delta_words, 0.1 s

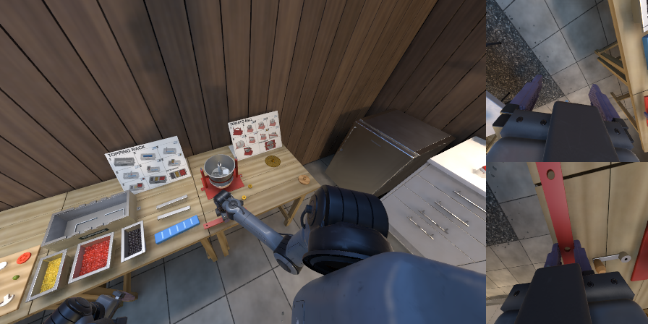R -97 894 382, 0 100 0, -39 0 92, 28. L -409 733 -22, 0 100 0, 28 0 96, 94. Base. Head -74 48. Camera 1748, 0 74 67, 100 0 0

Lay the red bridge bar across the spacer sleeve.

R left 2 up 22 away 6 tipaway 0 close 6 L right 0 B500500500 E501500
